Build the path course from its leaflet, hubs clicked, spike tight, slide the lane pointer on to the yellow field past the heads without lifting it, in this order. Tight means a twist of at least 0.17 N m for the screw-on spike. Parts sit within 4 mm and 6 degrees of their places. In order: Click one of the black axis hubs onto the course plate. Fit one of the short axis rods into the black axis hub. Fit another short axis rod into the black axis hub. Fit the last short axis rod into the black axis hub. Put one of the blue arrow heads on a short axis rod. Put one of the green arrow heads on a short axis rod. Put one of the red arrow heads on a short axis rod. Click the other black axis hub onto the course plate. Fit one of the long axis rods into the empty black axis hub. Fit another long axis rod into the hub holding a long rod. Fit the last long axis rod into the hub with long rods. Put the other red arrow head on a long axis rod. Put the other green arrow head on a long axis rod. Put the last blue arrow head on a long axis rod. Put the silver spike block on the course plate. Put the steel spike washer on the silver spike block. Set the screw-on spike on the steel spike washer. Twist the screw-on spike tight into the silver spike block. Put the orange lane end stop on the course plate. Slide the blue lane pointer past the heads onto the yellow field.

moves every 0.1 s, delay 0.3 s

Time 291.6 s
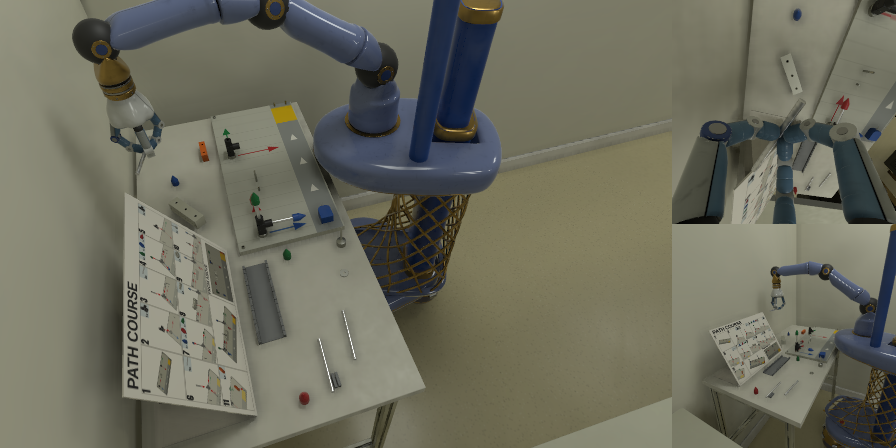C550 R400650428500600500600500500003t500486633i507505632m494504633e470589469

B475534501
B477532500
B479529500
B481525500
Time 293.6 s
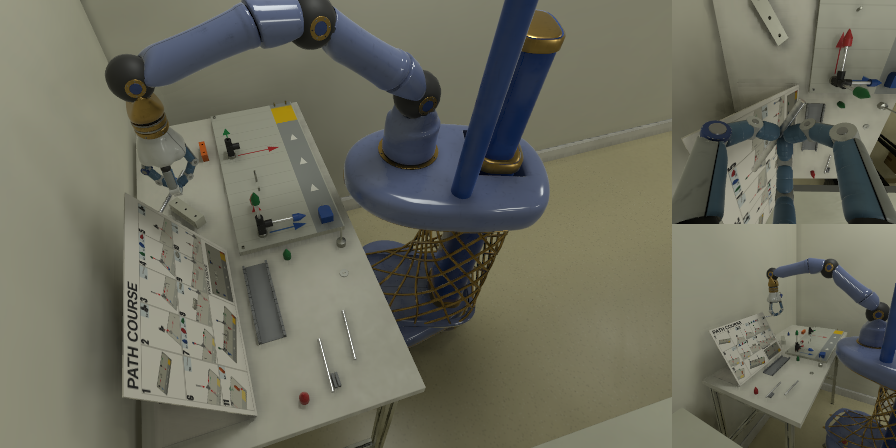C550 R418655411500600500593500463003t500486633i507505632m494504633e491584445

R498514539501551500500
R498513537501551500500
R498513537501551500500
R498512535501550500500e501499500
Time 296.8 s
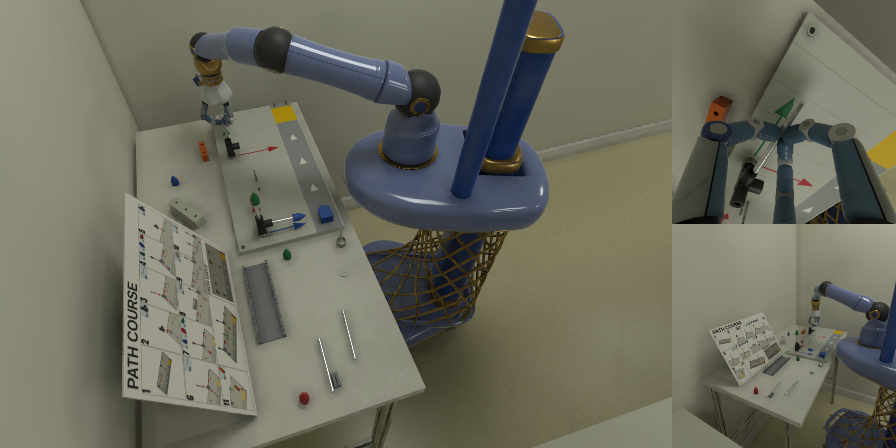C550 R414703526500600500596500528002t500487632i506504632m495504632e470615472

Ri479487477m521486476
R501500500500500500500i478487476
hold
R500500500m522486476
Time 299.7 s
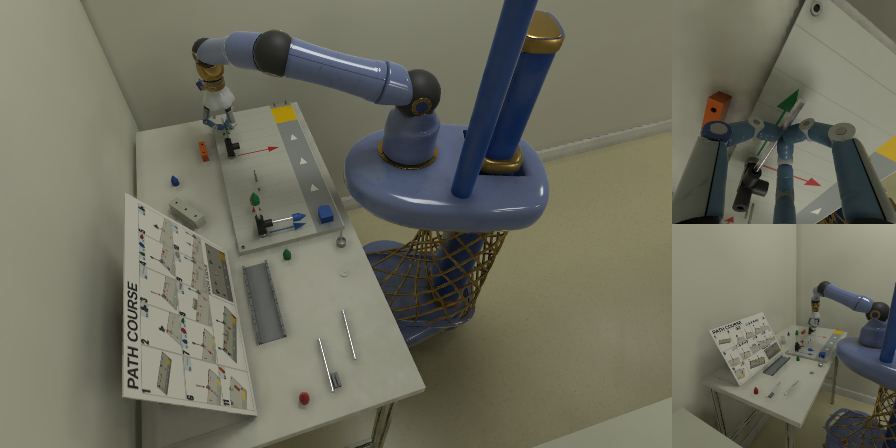C550 R416704523500600500596500526001t500487632i506504632m496504632e470614468

R501501500
R500500499
R500499500
R500498500
R500498499
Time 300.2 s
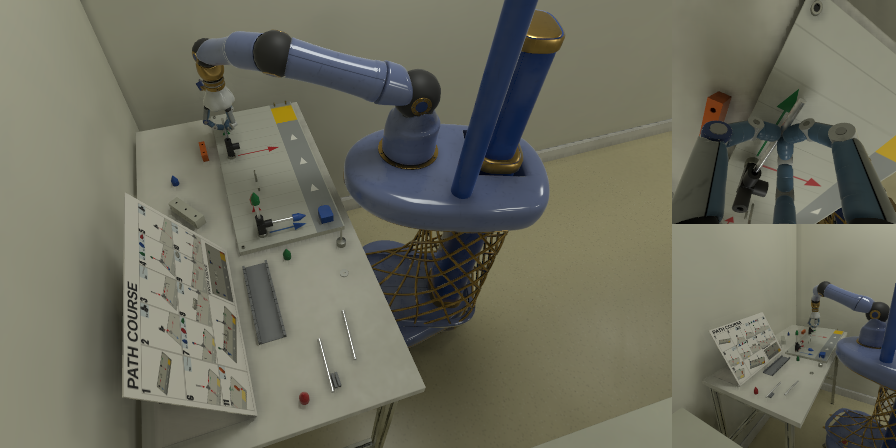C550 R416704523501600500596500526001t500487632i506504632m496504632e470614469

R500499498
R501500498
hold
hold
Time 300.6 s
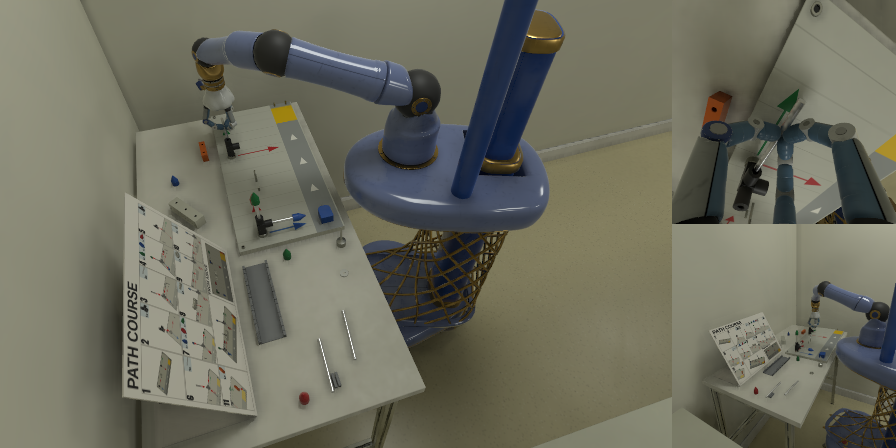C550 R416704523500600500596500526001t500487632i506504632m496504632e470614468

R500500498
R498500499
hold
R500501500
R500502501
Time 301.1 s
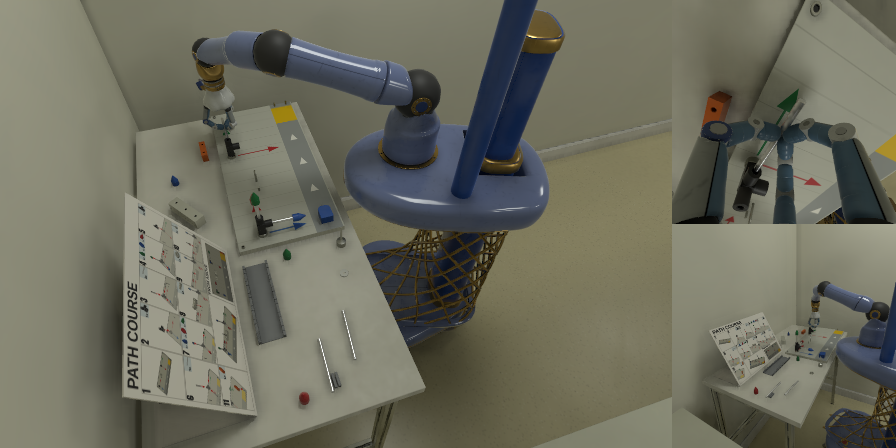C550 R415704523500600500596500526001t500487632i506504632m496504632e470614469

R500501500
R501500499
R501499498
R501499497
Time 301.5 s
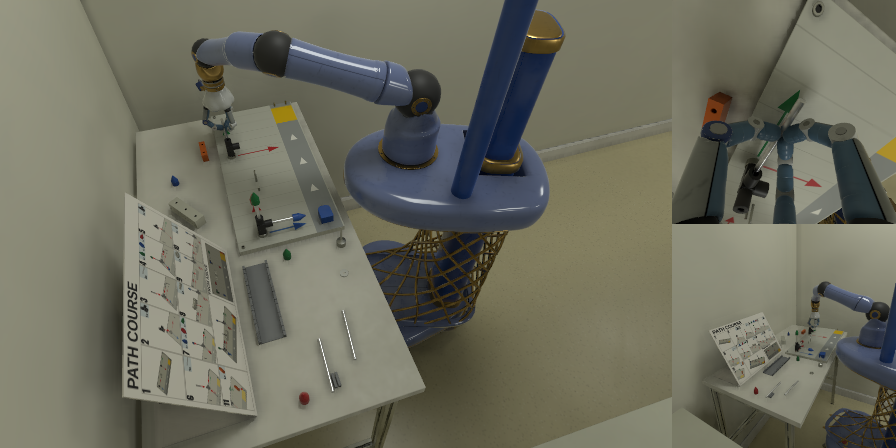C550 R415704523501600500596500527001t500487632i506504632m496504632e470615469

hold
hold
R500500499
hold
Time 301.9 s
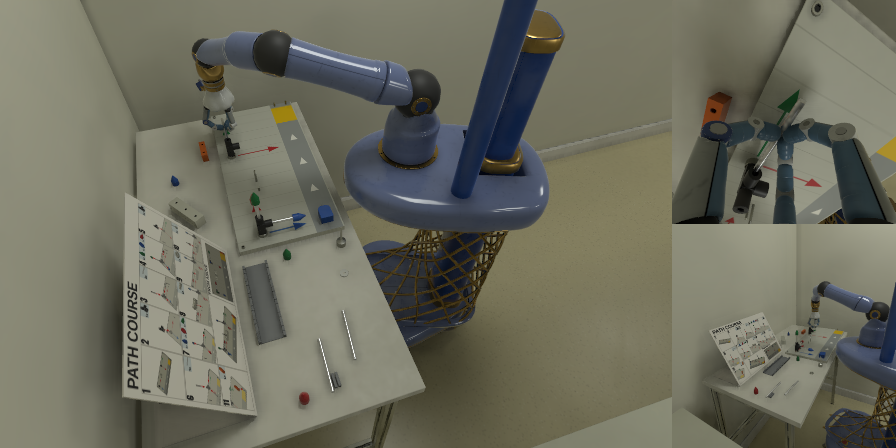C550 R415704523500600500596500526001t500487632i506504632m496504632e470614468

R501500499
R502500501
R502499501
hold
R501498501
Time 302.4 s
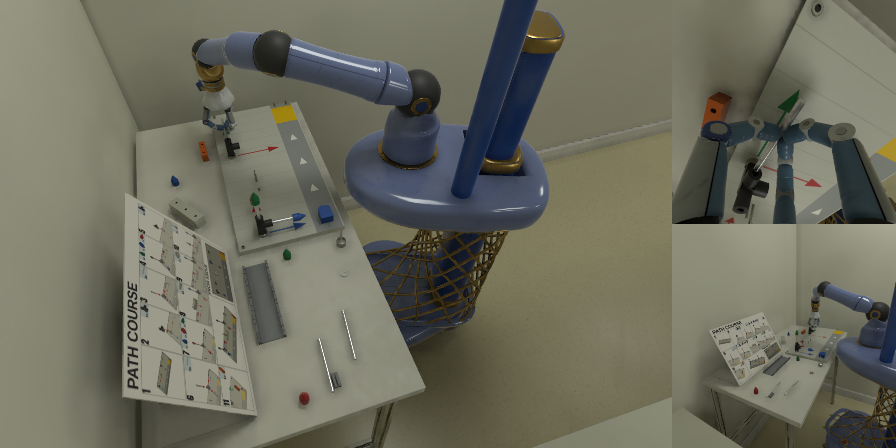C550 R416704523500600500596500526001t500487632i506504632m496504632e470614469

R501498501
R501498499
hold
R501500497
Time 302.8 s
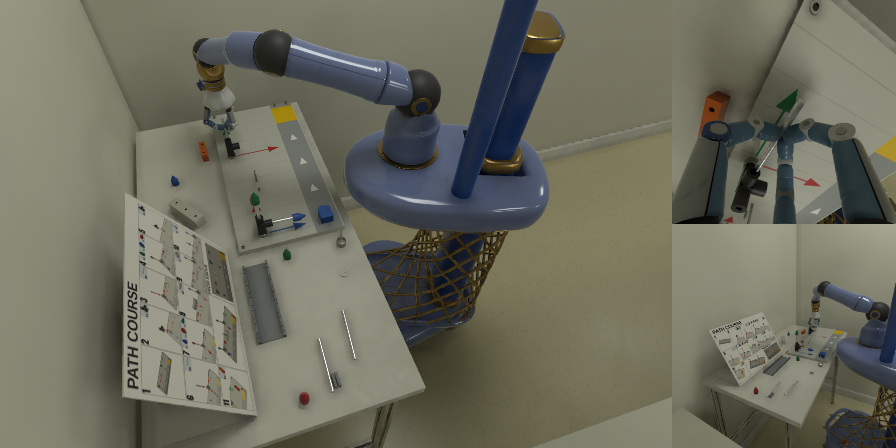C550 R416704523500600500596500527001t500487632i506504632m496504632e470614469

hold
R500500497
hold
R499500498
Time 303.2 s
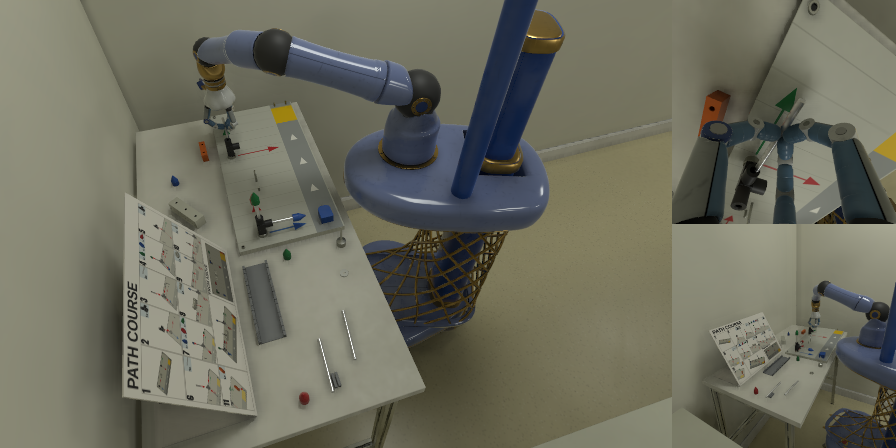C550 R416704523500600500596500526001t500487632i506504632m496504632e470613468

R499500499
R499500499
R498499500
hold
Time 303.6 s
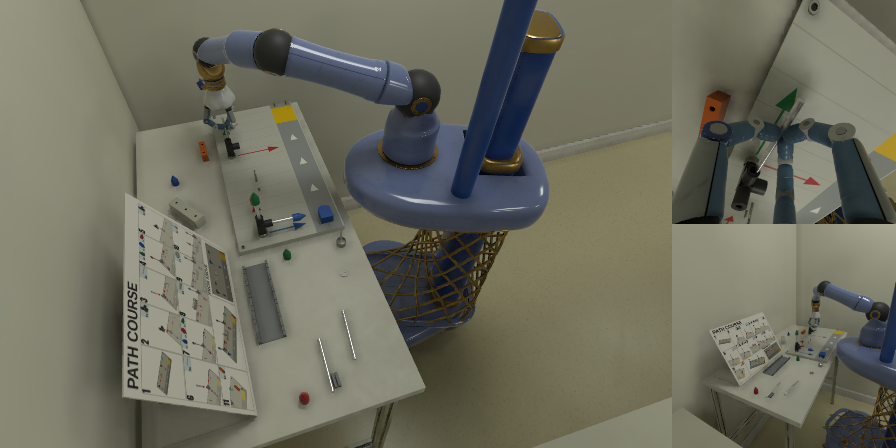C550 R416703523500600500596500526001t500487632i506504632m496504632e470614469

R500499499
R501500498
R501500497
R501500497
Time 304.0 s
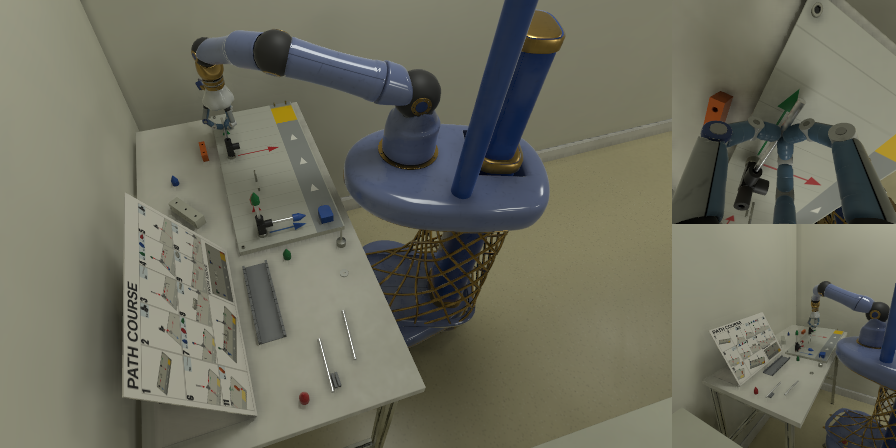C550 R415703523501600500596500527001t500487632i506504632m496504632e470614469

hold
R501499498
R499500499
R499501498
R499501499
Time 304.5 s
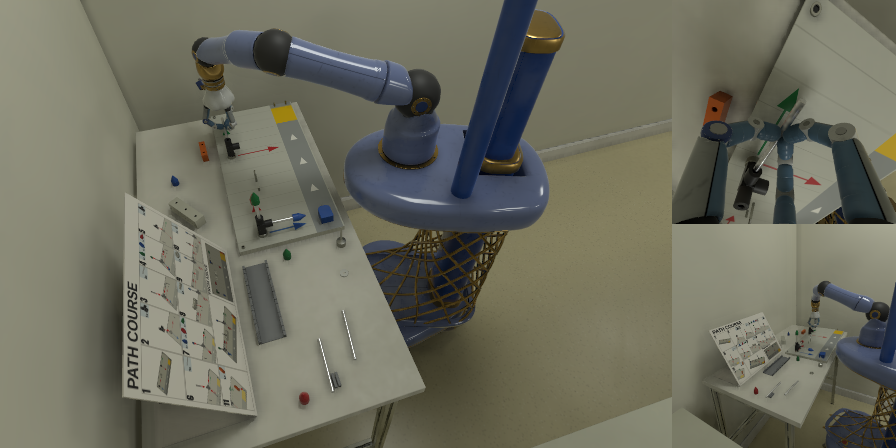C550 R416703523500600500597500526001t500487632i506504632m496504632e470614468

R499501500
R499501499
R500501500
R500501501
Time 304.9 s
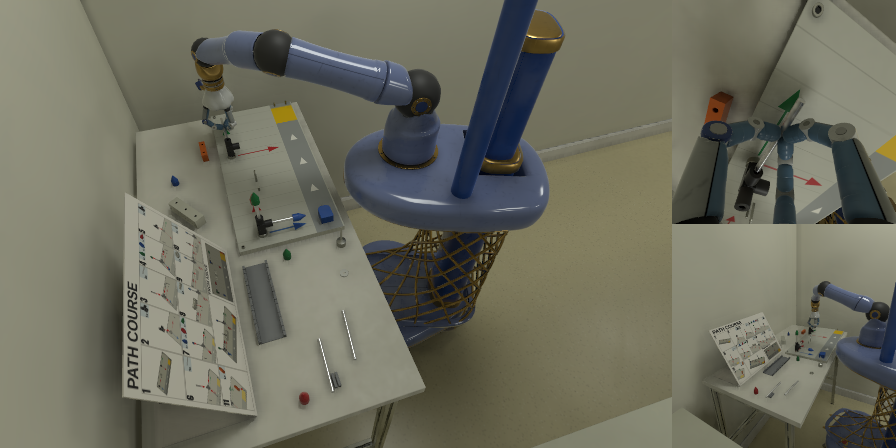C550 R415704522500600500596500527001t500488632i506504632m496504632e470614469

R500501500
R501500498
hold
R501499497
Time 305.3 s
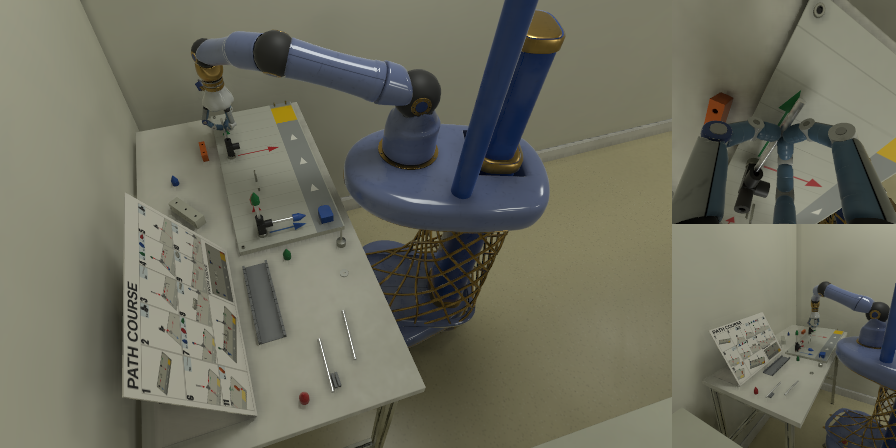C550 R415704522501600500596500527001t500488632i506504632m496504632e470615469

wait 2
R500501499
hold
R501500500
R501500501
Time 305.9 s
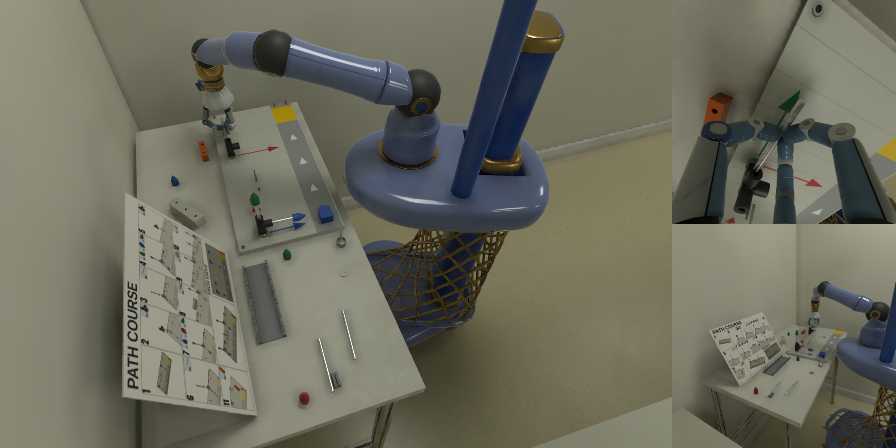C550 R415704522500600500596500526001t500488632i506504632m496504632e470614469

R501500500
R502500501
hold
hold
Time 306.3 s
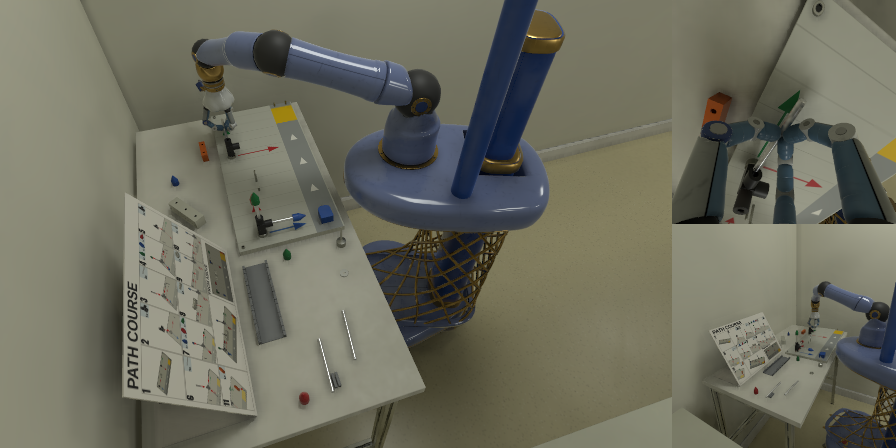C550 R415705523501600500596500526001t500488632i506504632m496504632e470615469

R501499499
R501499498
R501500497
R501500497
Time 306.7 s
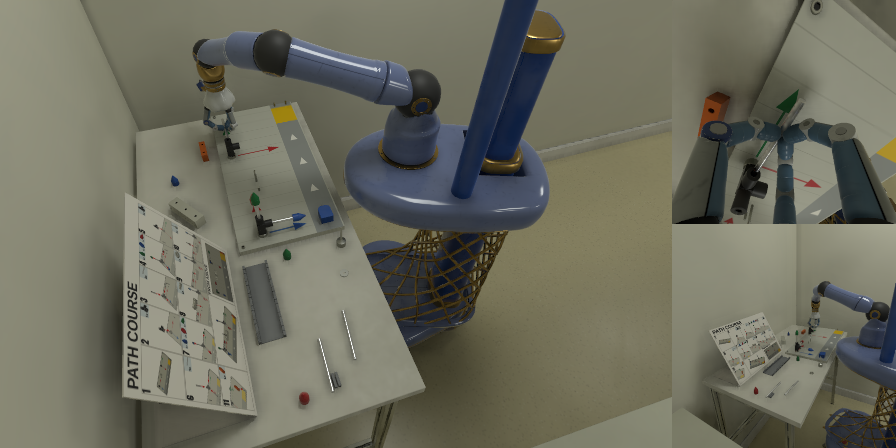C550 R416705523500600500596500527001t500488632i506504632m496504632e470614469

R501500497
hold
R501500499
hold
hold
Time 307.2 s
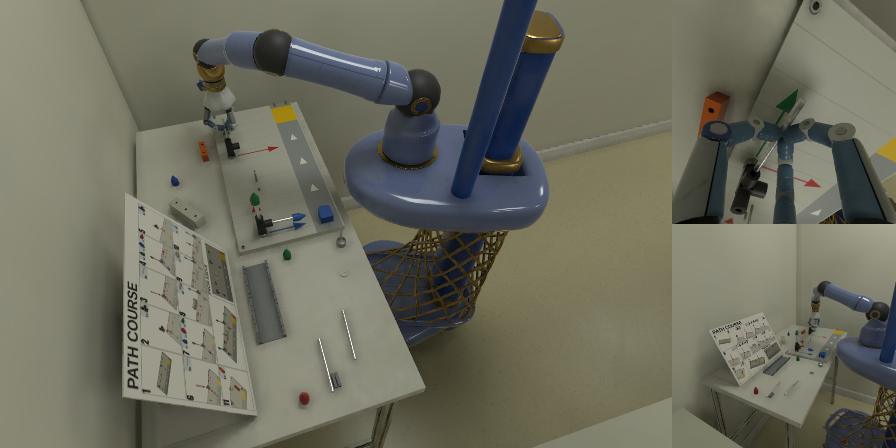C550 R416704523500600500596500526001t500487632i506504632m496504632e470614468

R501498500
hold
R502499500
R501499501
R501498500
R500499499
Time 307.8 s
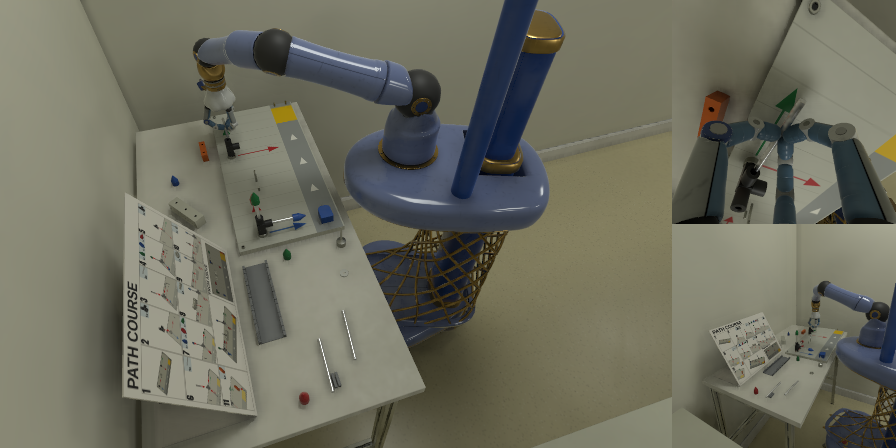C550 R416704523500600500596500526001t500487632i506504632m496504632e470614469

R500500498
R500500497
R501499497
R501500497
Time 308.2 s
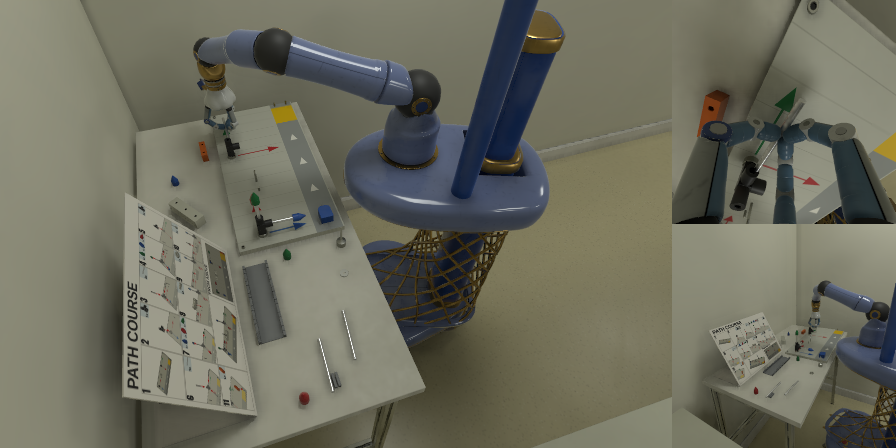C550 R416704523500600500596500526001t500488632i506504632m496504632e470613469

R500500498
R499499499
hold
R500499499
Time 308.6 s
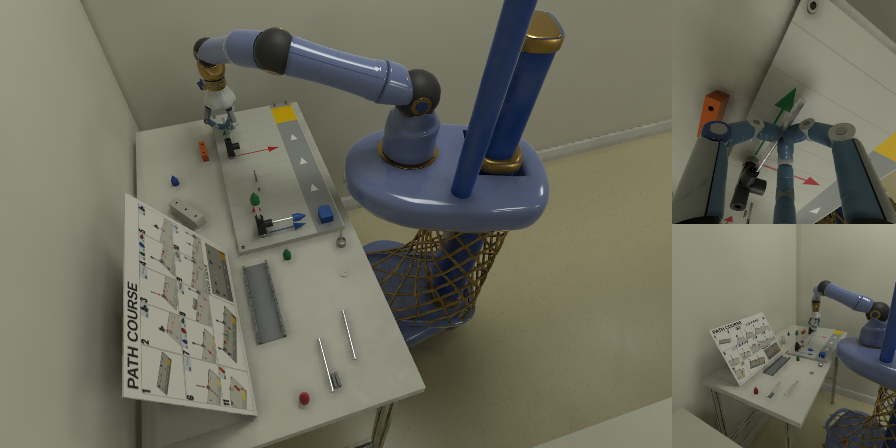C550 R416704523500600500596500526001t500488632i506504632m496504632e470613469

R499499500
R499498499
R501499499
hold
R501500498
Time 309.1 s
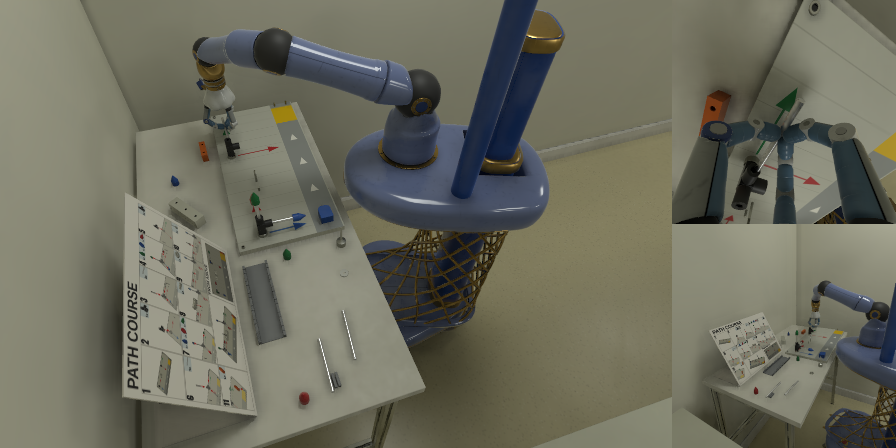C550 R416703523500600500596500527001t500488632i506504632m496504632e470613469

hold
R501500497
R501500498
R499499499
R498499499
R499500499
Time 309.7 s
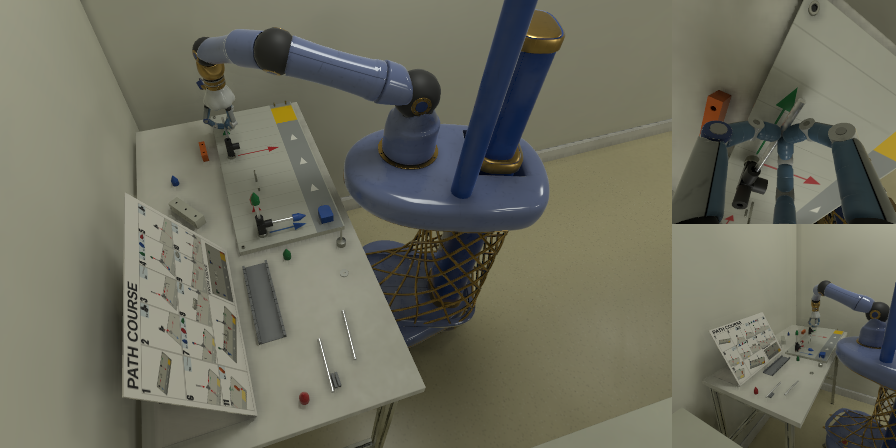C550 R416703523500600500596500526001t500487632i506504632m496504632e470613469

R499500500
hold
R500500499
R501500498
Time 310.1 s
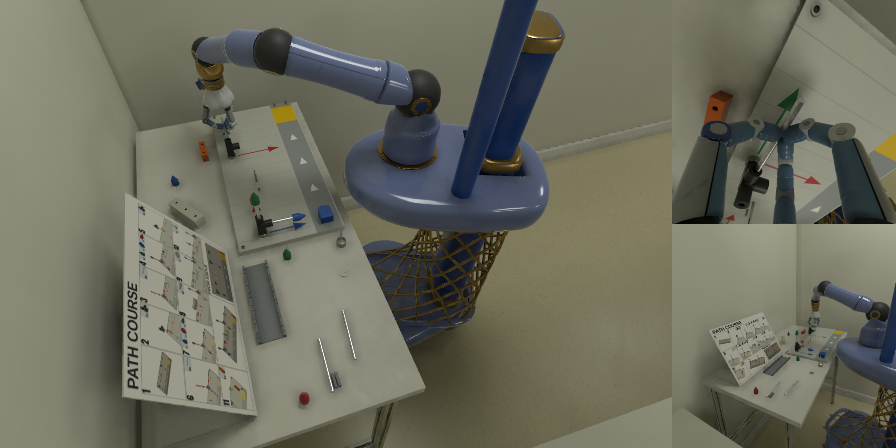C550 R416703522500600500596500527001t500488632i506504632m496504632e470614469

R501499498
R501499497
R501500498
R501500498
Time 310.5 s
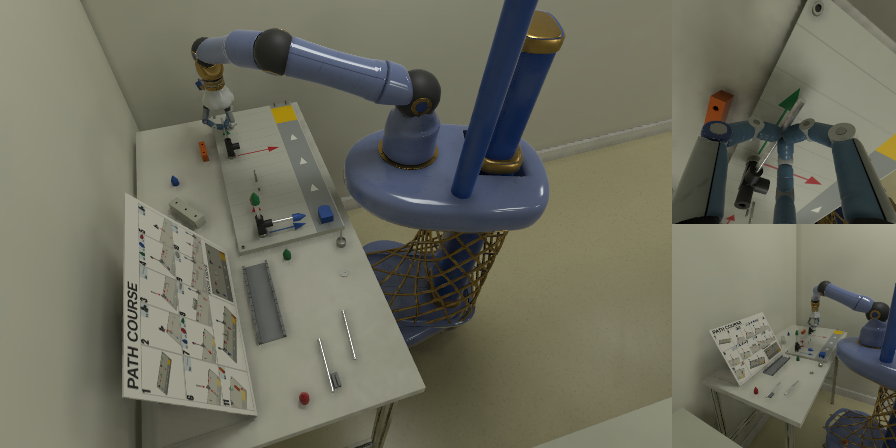C550 R415703522500600500596500527001t500488632i506504632m496504632e470613468

R501500498
R501500497
R501500497
hold
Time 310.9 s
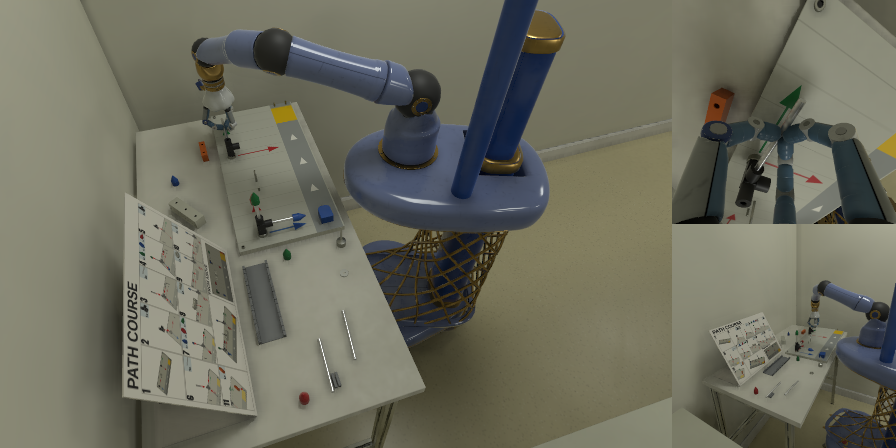C550 R416703521500600500596500526001t500488632i506504632m496504632e470613468

R501499498
R501499497
R501500497
R501500497
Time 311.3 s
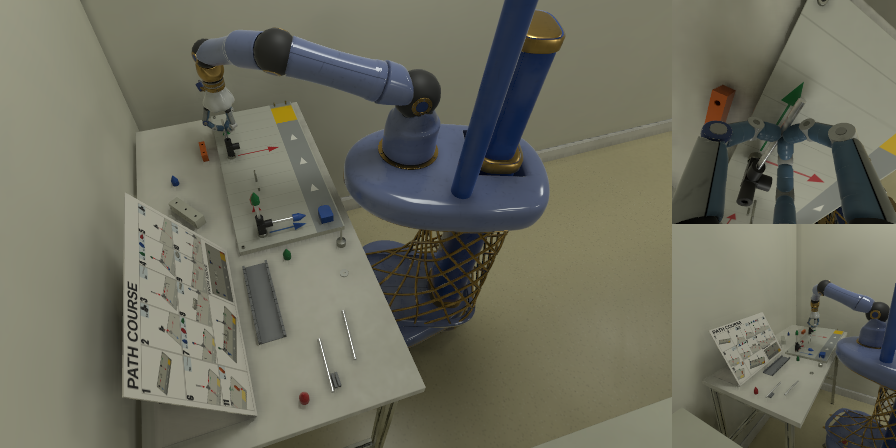C550 R416703520500600500596500527001t500488632i506504632m496504632e470612467

R501500496
R501499498
hold
R501499497
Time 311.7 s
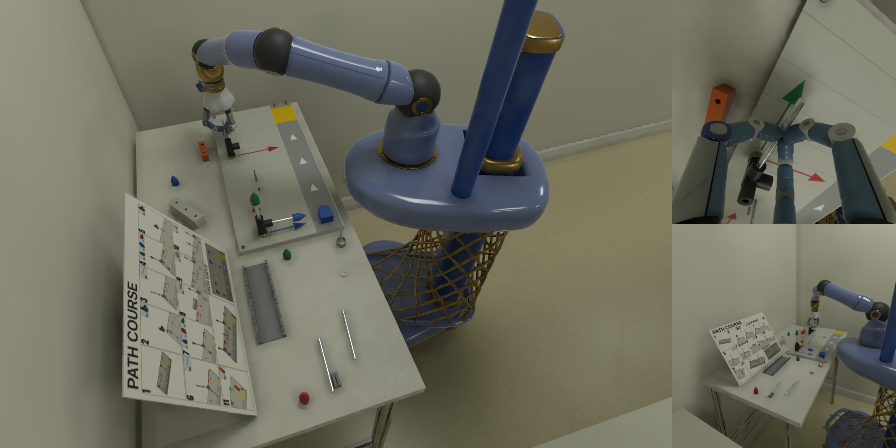C550 R416703519500600500596500526001t500488632i506504632m496504632e470612466

R501499497499500500500
R501499496
hold
R500500497500501500500
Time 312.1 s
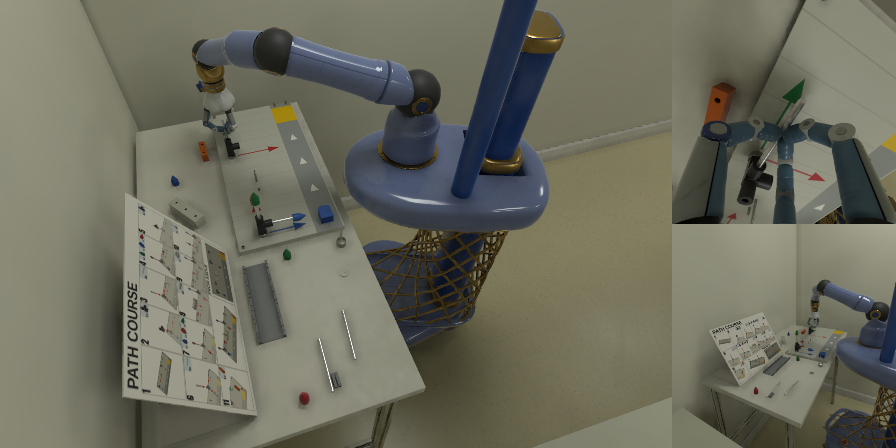C550 R417703519501600500597500526001t500487632i506504632m496504632e471612466

hold
R500499497
R500499499499501499500
R500499498
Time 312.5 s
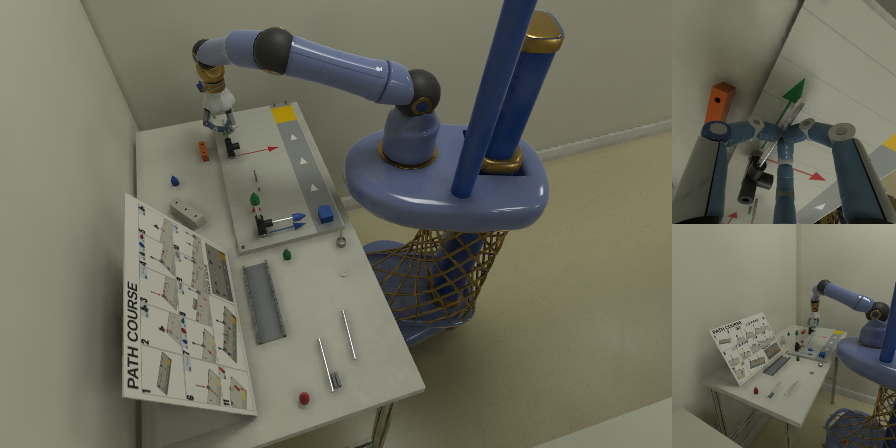C550 R417703519501600499597500525001t500488632i506504632m496504632e471612466

R500499498500500500500
R501499497500499500500
hold
R500499496
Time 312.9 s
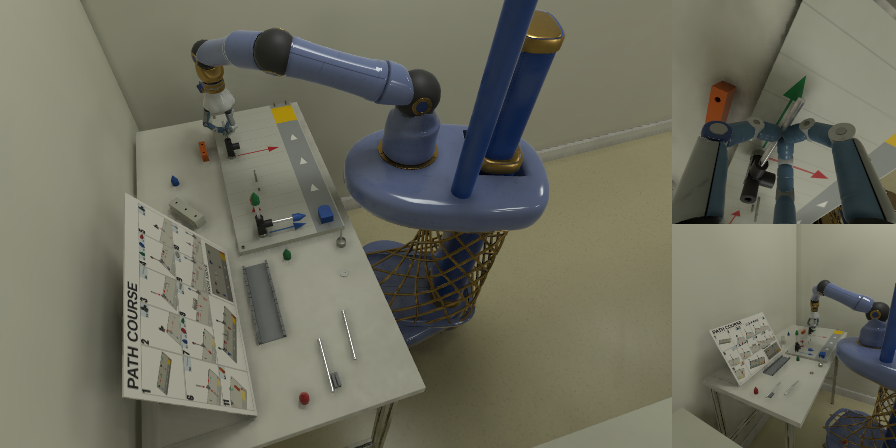C550 R417703518502600498597499524001t500488632i506504632m496504632e470612466

R500500497
R500500497499499500500
R500499497499500499500
R500499498
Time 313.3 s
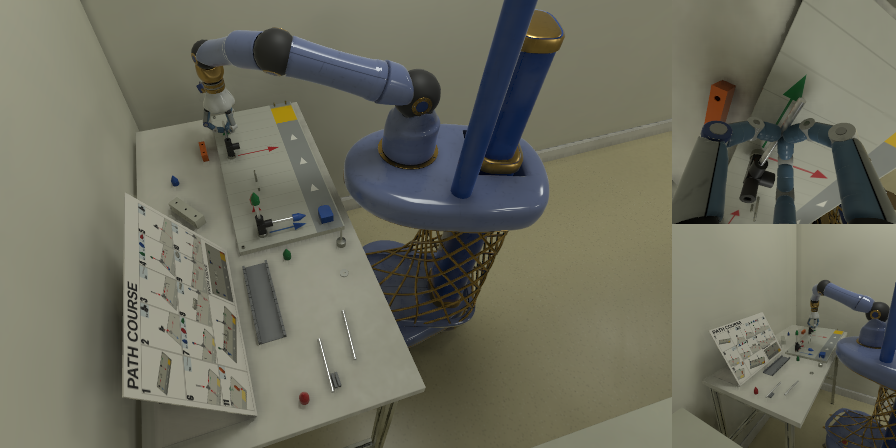C550 R417703518502600498597499525001t500488632i506504632m496504632e470612466

hold
R501500497499499500500
R500499500500500500500
R500499501
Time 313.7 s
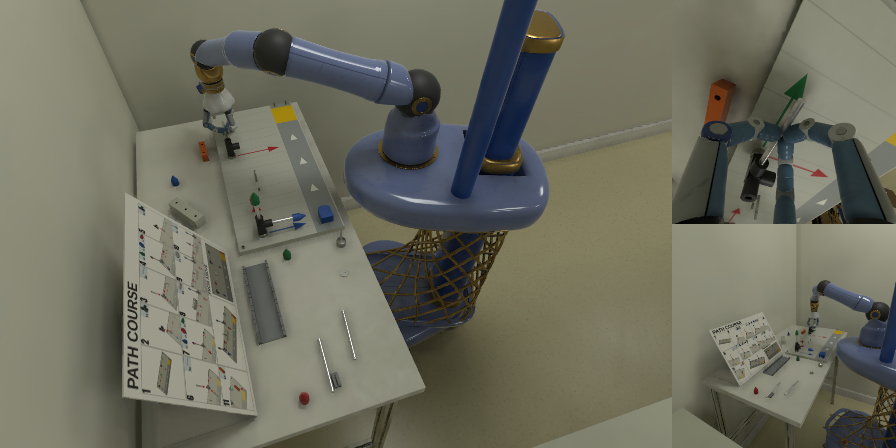C550 R417703518503600497597498525001t500488632i506504632m496504632e470613467

hold
hold
hold
hold
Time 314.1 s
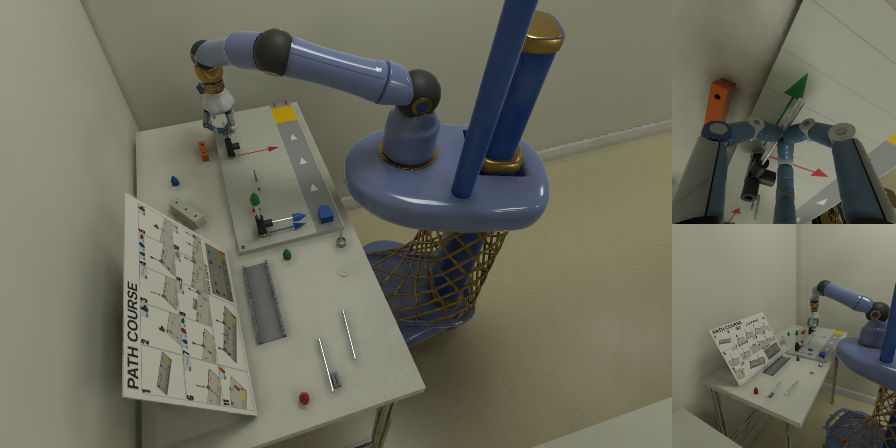C550 R417703518503600497597498525001t500488632i506504632m496504633e470613467

R500499500
R500499499
R501499498
R501499497
hold
R501499497
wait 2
R500499500500500500500
hold
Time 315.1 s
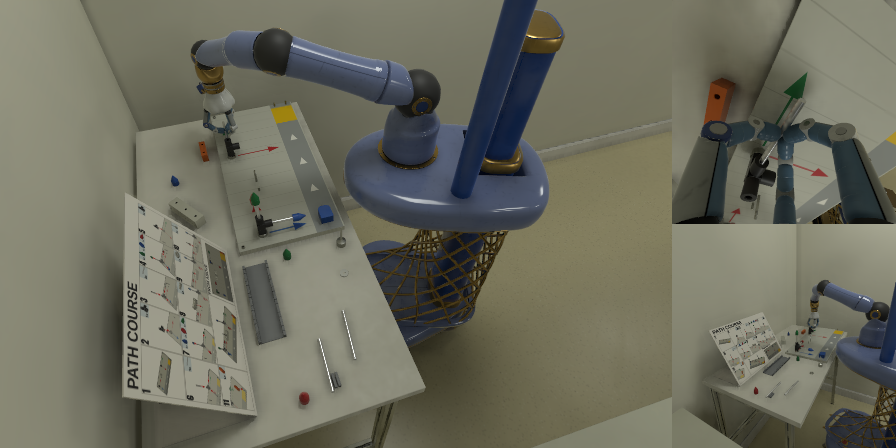C550 R417703518503600498597498524001t500488632i506504632m496504632e470612466

R501499499
hold
R500500500
hold
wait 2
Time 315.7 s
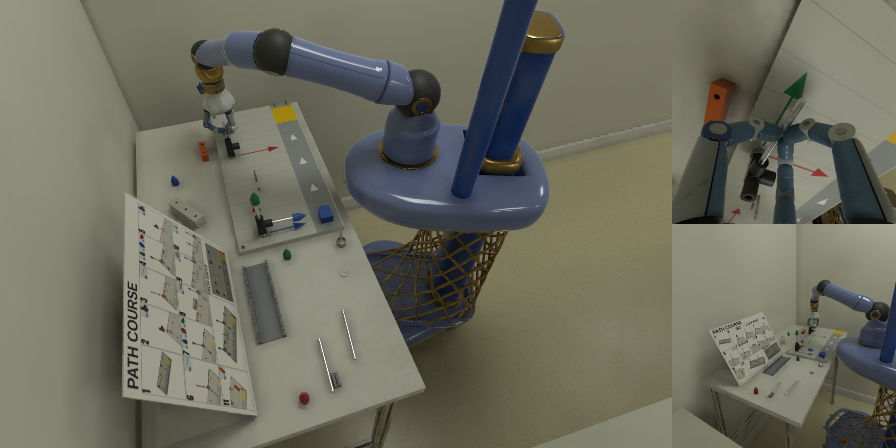C550 R417703518503600498597498524001t500488632i506504632m496504632e470613466

hold
Rt500513490i483489482m516489482
Rt500503496i496497493m502497493
Rt500494500i508504499m489504499
Rt500492502i511506501m487506501
Rt500493502m489505502
hold
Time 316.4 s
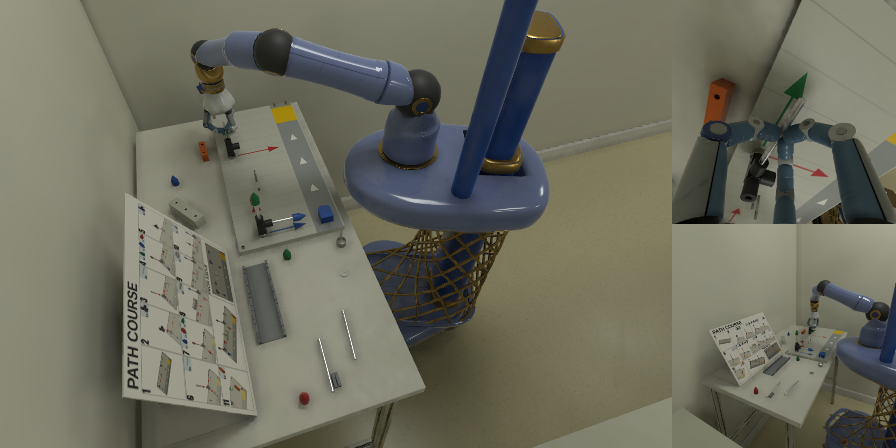C550 R417704518503600498597498525003t500487631i507505631m495505631e470613467

Rt500499500
Rt500501500m499500500
Rt500501500
R500499500
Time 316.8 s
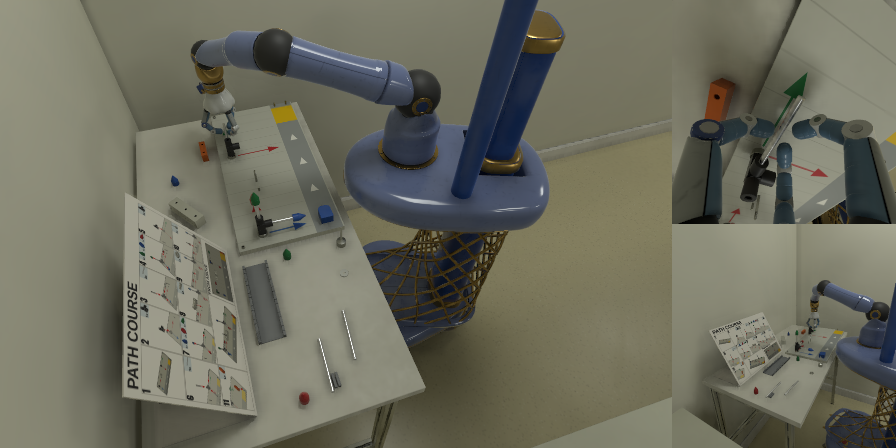C550 R417704518503600498597498525024t500479633i517510633m483510633e470613467

R500496499
R501491497
R507481490500497500500
R515472482500494500500
R527471470500489500500
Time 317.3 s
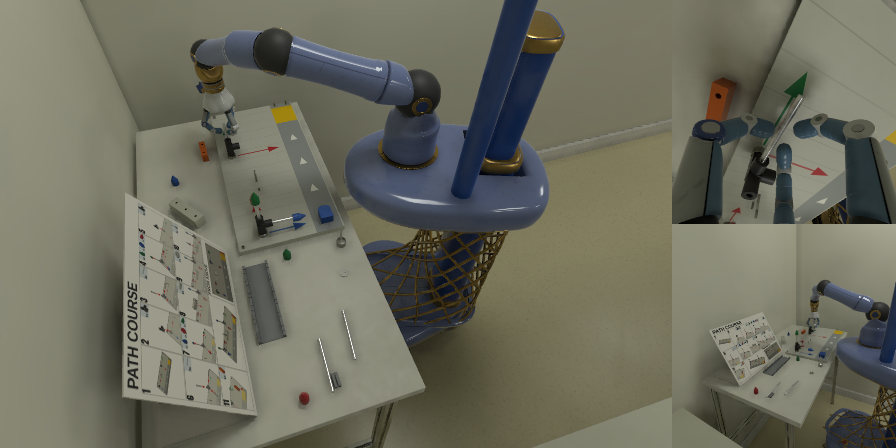C550 R417702517503600498597498525024t500480633i517510633m483510633e471611466

R537476460499485500500
R542481454499482500500
R543483452499479500500
R542485450500477499500e542464470
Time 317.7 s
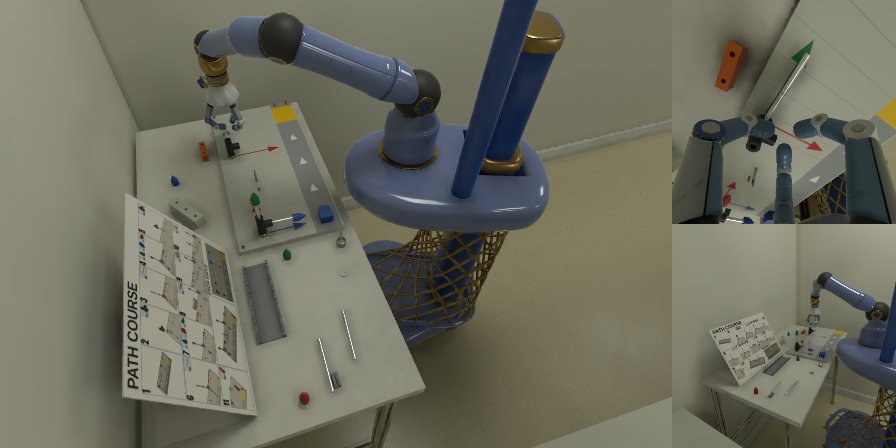C550 R427691506502600498592499538024t500480633i517510633m483510633e479596455

R540488448500475499500e544467474
R538491446500473499500e545470480
R538492445499471499500e546472486
R537494444499469500500
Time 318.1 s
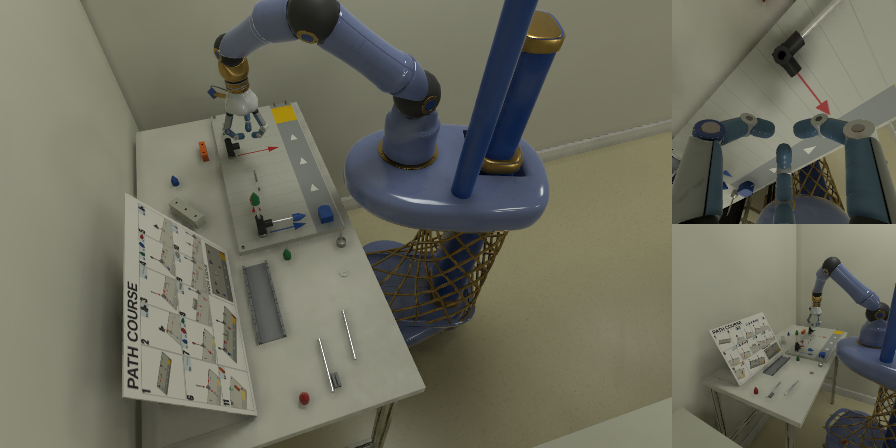C550 R444685485501600498576500565024t500480633i517510633m483510633e497580442

R535496444499467500500
R534497443500466500500
R533498443500466499500
R532499442499465499500
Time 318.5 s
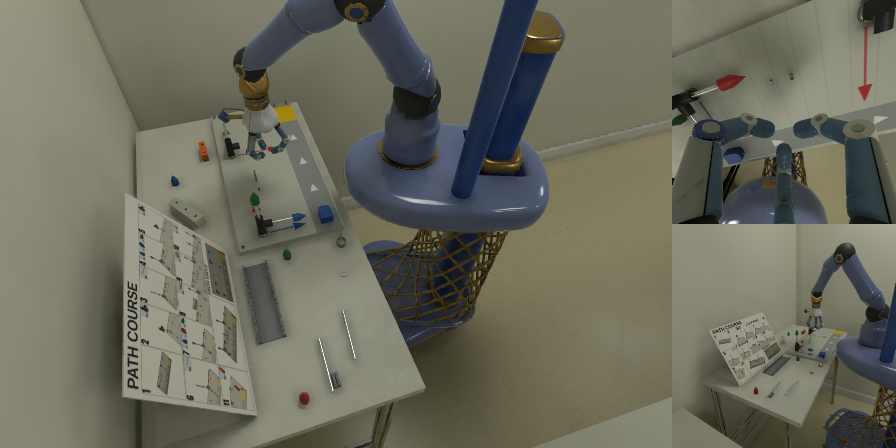C550 R458682461501600498541501591024t500480633i517510633m483510633e516569438

R531499442499464500500
R531500442499464500500
R530501442499463500500
R529503442499463500500
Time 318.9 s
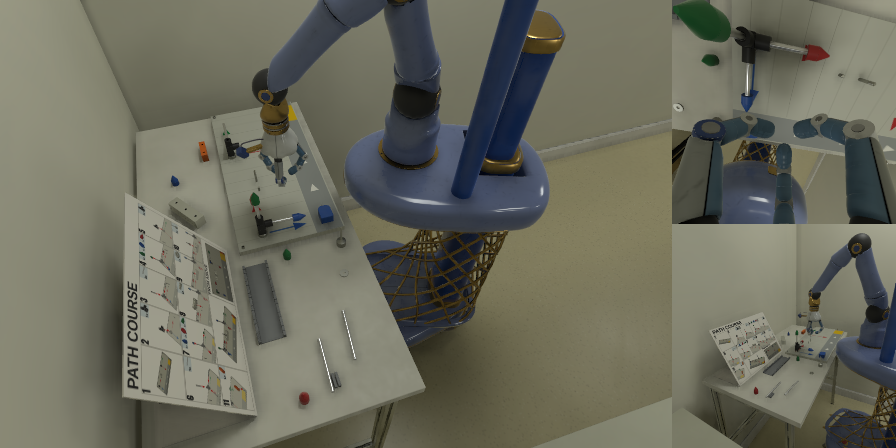C550 R471682437501600499491501600024t500480633i517510633m483510633e530563439

R528505441499464500500
R527507441499465500500e510507479
R526509440500465500500
R524511440499465500500
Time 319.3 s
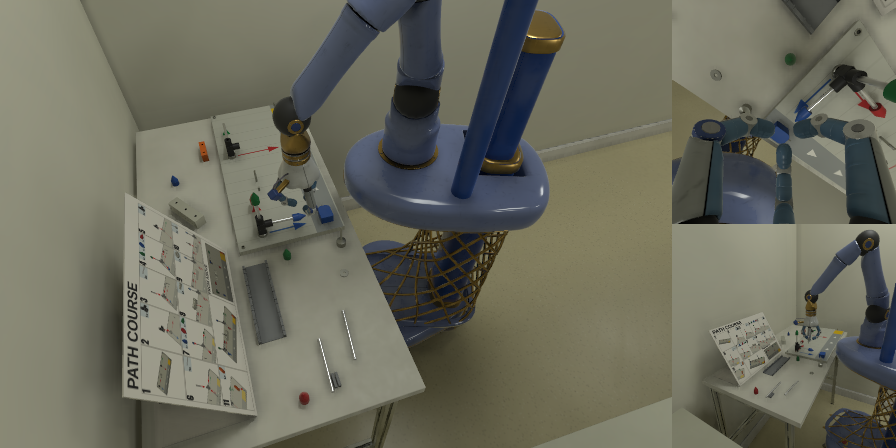C550 R483683412500600500441501581024t500480633i517510633m483510633e536563436

R523513440499467500500
R520517440499469500500
R517521439499470500500
R515525440499472500500
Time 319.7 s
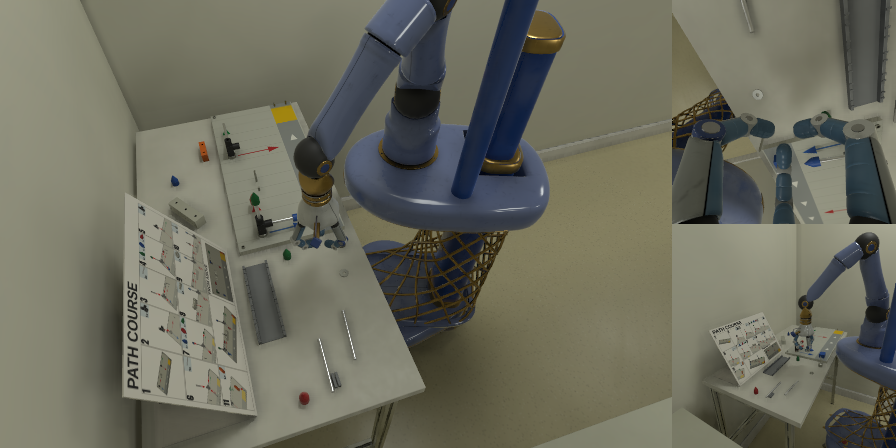C550 R494687387500600501410500543024t500480633i517510633m483510633e539568424

R514527442499474500500
R512529447499478499500
R510531454499482499500
R505527470498488500500
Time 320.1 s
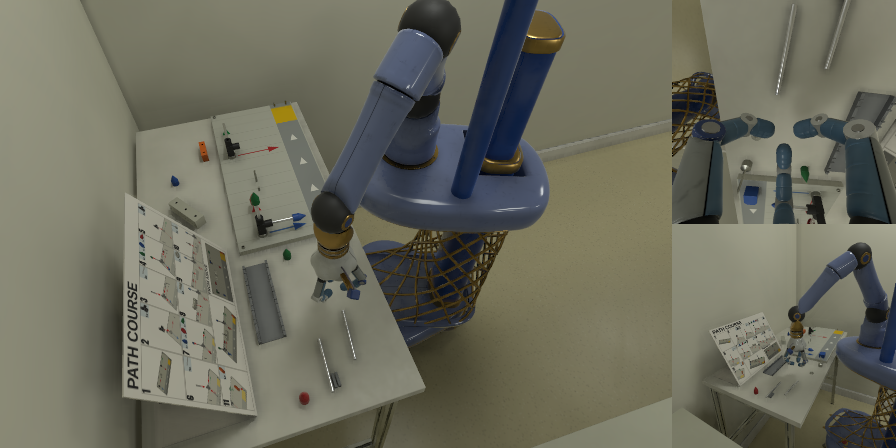C550 R500697362499600501400499503024t500480633i517510633m483510633e538580409

R502520487498494500500
R499510498
R499504501
hold
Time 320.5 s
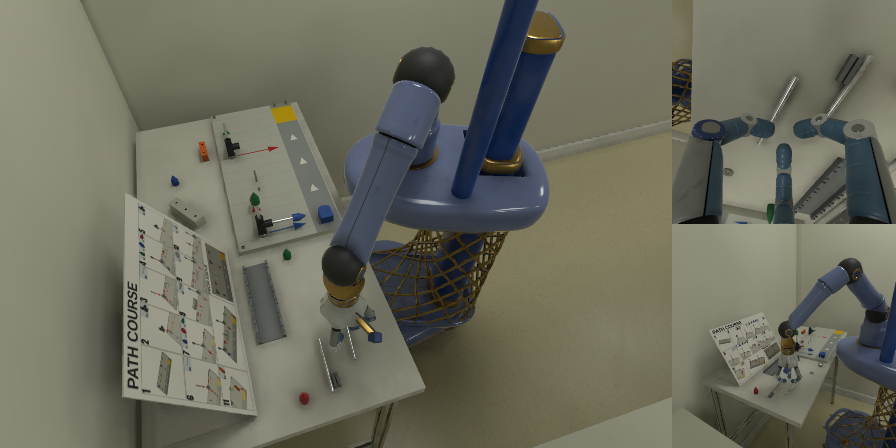C550 R503708349500600501401500484024t500480633i517510633m483510633e536591400

hold
R499500500
hold
hold
hold
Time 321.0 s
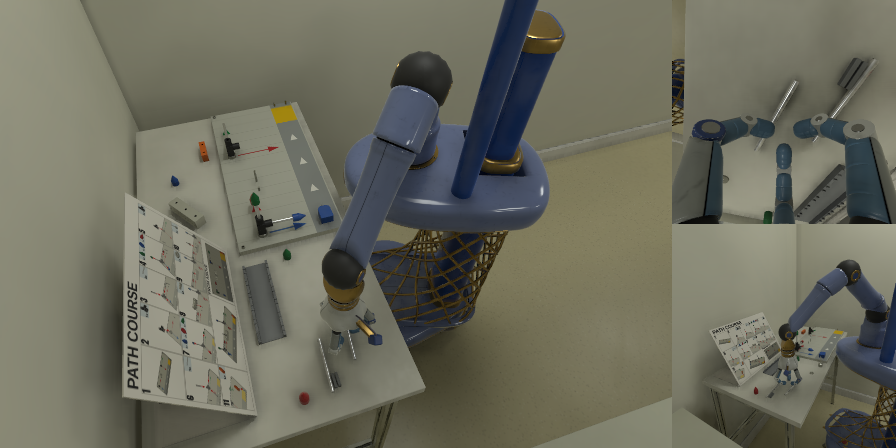C550 R503709349500600500401500484024t500480633i517510633m483510633e535591400

R500502501
R501504501500499500500
R501505501
R501505502500499500500
R501505502
R501505501500499500500
